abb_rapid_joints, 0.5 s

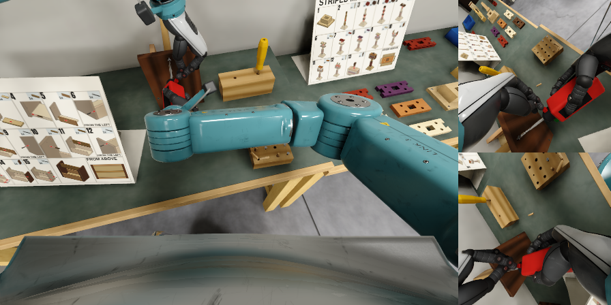R joints 68 -4 -89 100 12 -96 -113, 478 120 1001, 93 37 -7, 3 -25 -97, 30, tips -8 22 120, 26 61 124, 6 73 125. L joints 109 20 -109 75 109 -72 -26, 526 120 1021, -11 46 -88, -21 86 47, 0, tips 14 -57 118, 21 -43 122, 4 -47 123. Torso joints 330. Base. Head 0 62. Camera 123 0 1366, 47 0 -88, 0 -100 0
T_ROB_R: MoveAbsJ [68.3,-4.4,-89.1,99.5,12.2,-95.7,-113.3], vmax, fine, tool0;
T_ROB_R: g_MoveTo 29.7;
T_ROB_R: Set_thumb [-8.2,22.1,120.1];
T_ROB_R: Set_index [25.6,61.1,123.6];
T_ROB_R: Set_middle [5.8,72.5,124.9];
T_ROB_L: MoveAbsJ [108.7,20.4,-108.5,74.6,109.2,-71.8,-26.4], vmax, fine, tool0;
T_ROB_L: g_MoveTo 0.0;
T_ROB_L: Set_thumb [13.9,-57.2,118.4];
T_ROB_L: Set_index [21.0,-42.9,122.1];
T_ROB_L: Set_middle [4.1,-46.8,123.3];
Set_torso [329.9];
Set_base [0.0,0.0,0.0];
Set_head [0.0,62.1];

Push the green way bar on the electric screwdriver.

T_ROB_R: MoveAbsJ [68.3,-4.4,-88.6,98.5,12.0,-94.8,-113.1], vmax, fine, tool0;
T_ROB_R: g_MoveTo 14.6;
T_ROB_R: Set_thumb [15.1,68.0,103.2];
T_ROB_R: Set_index [20.4,40.8,114.5];
T_ROB_R: Set_middle [4.7,55.6,119.1];
T_ROB_L: MoveAbsJ [109.7,18.2,-107.0,71.6,110.3,-74.3,-26.8], vmax, fine, tool0;
T_ROB_L: g_MoveTo 9.1;
T_ROB_L: Set_thumb [15.4,-34.2,124.4];
T_ROB_L: Set_index [22.0,-59.4,125.0];
T_ROB_L: Set_middle [3.7,-59.1,125.2];
Set_base [0.1,0.0,0.0];
